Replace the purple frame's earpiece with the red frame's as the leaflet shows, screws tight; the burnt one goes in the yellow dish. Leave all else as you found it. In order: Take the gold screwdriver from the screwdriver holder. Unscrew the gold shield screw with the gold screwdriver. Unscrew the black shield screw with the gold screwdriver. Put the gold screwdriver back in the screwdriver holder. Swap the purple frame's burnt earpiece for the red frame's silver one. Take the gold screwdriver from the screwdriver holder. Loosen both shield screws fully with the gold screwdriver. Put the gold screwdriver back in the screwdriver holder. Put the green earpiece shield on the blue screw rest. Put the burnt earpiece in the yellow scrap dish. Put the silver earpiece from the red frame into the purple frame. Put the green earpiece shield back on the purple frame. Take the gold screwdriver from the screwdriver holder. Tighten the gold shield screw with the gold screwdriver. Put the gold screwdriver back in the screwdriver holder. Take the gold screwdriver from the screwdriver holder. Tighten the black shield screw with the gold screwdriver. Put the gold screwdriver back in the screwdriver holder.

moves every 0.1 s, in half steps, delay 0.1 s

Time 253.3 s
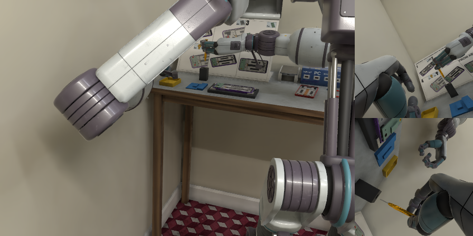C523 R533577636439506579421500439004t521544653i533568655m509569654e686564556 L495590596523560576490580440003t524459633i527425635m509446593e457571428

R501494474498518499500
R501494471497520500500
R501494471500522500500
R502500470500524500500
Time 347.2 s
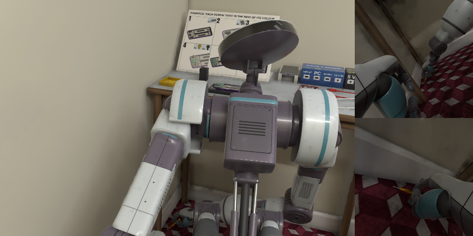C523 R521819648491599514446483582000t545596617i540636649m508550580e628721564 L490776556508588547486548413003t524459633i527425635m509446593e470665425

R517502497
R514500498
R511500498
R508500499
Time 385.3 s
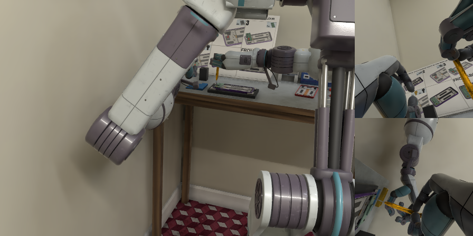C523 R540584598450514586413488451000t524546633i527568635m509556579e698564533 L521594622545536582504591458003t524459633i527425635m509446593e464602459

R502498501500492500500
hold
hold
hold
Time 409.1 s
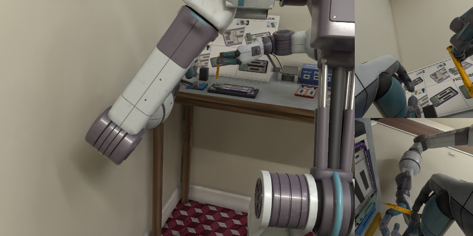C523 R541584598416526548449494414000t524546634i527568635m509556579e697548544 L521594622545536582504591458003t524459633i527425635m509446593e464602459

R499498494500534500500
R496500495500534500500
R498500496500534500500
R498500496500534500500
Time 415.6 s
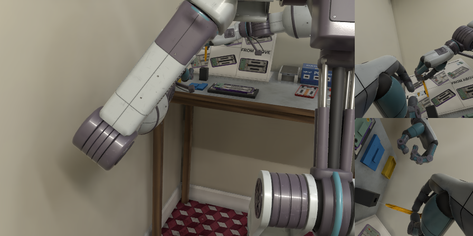C523 R532576640452535580414497449000t525546633i528567635m509556579e677522561 L517593606545536582504591458003t524459633i527425635m509446593e461597444

R494500501
R494504501
R497506500
R498510499
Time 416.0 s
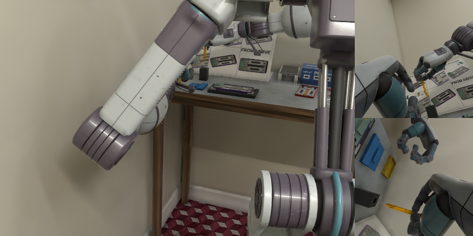C523 R531576640452535580414497449000t525546633i528567635m509556579e676522562 L517593607545536582504591458003t524459633i527425635m509446593e461597444

R501514498
R501520498
R500520500
R499518502
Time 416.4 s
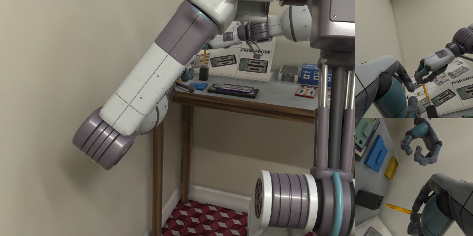C523 R531580640452535580414497449000t525546633i528567635m509556579e675525561 L517593606545536582504591458003t524459633i527425635m509446593e461597444

R502516501
R503514500
R501508498
hold
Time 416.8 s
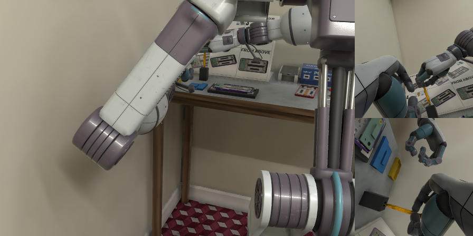C523 R531583640452535580414497449000t525546633i528567635m509556579e675528561 L517593607545536582504591458003t524459633i527425635m509446593e460597444

R500500500
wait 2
R500504500
R501506498
R500508497
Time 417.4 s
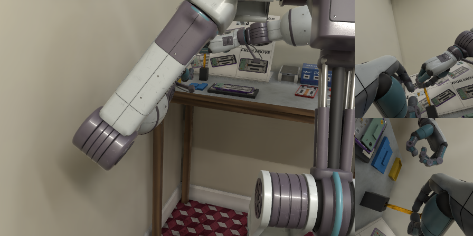C523 R531584640452535580414497449000t525546633i528567635m509556579e675529561 L517593606545536582504591458003t524459633i527425635m509446593e461597444

R500508500
R500508500
R500508500
hold
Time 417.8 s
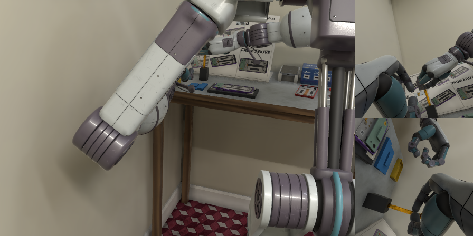C523 R531585639452535580414497449000t525546633i528567635m509556579e675530560 L517593607545536582504591458003t524459633i527425635m509446593e461597444

hold
hold
R500506500
R500510503
R500512503
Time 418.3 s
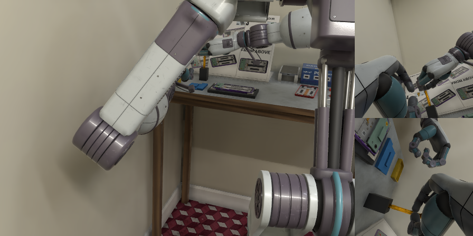C523 R531586639452535580414497449000t525546633i528567635m509556579e675532560 L517593606545536582504591458003t524459633i527425635m509446593e461597444

R502510501
R500510500
R500510500
hold
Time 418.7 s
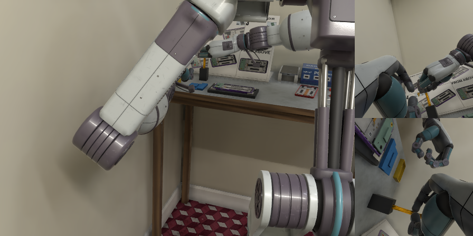C523 R531588640452534580414497449000t524546633i528568635m509556579e674533560 L517593606545536582504591458003t524459633i527425635m509446593e461597444

hold
hold
hold
Rt502503500i499499501
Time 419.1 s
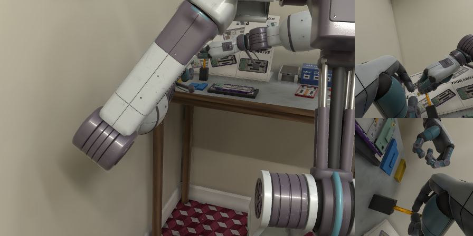C523 R531589640452535580414497449000t523546633i528568635m509556579e674533560 L517593606545536582504591458003t524459633i527425635m509446593e461597444

Rt502496507i497512512m500500502
Rt500473519i494536520m500499506
Rt498450518i495553515m500498509
R500500500t497452510i498546504m500499511
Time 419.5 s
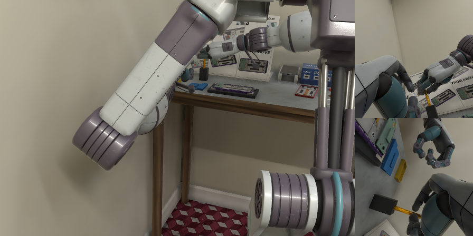C523 R531589640452535580414497449010t525539643i524583649m509555581e674533560 L517593606545536582504591458003t524459633i527425635m509446593e461597444

Rt500471502i500525498
Rt499486498i500509498m500501505
Rt499493498
hold
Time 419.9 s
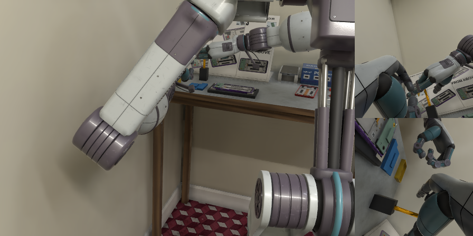C523 R531589640452535580414497449081t523490653i522629653m509554592e674534560 L517593606545536582504591458003t524459633i527425635m509446593e461597444

Lt500501502i499498503
Lt500508510i497487513
Lt500529520i495467520
Lt497544517i495455513
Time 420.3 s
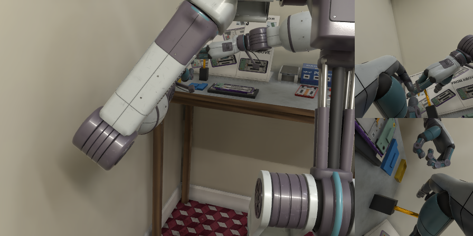C523 R531589640452535580414497449085t521486652i522628653m509555593e674533560 L517593606545536582504591458013t524464640i524416645m509446593e461597444

Lt497542508i498463503
Lt500525500
Lt500511498i501493499
Lt500505499i501497500
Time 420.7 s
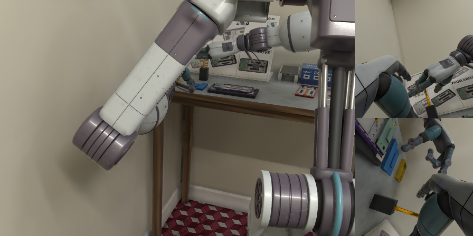C523 R531589640452535580414497449085t521486652i522628653m509555593e674533560 L517593607545536582504591458080t522510653i521373653m509446593e461597444

hold
hold
R499496502494500498500t500508502i500497501 Lt500492501i500502500
R497490500488502496500t500510501i500493501 Lt500488501i500505501
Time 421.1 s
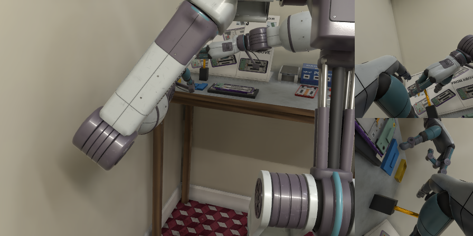C523 R531589640452535580414497449085t521486652i522628653m509555593e674533560 L517593606545536582504591458084t522514652i522372653m509446593e461597444

R497484500485506494500t500509501i500491501 Lt499487501i499507501
R498488499483506493500t500506500i500490500 Lt499489500i499506499
R497484500480506493500t500507500i500491500 Lt500489500i500506498
R499486502480506493500t500509500i500490500 Lt500489500i500504498
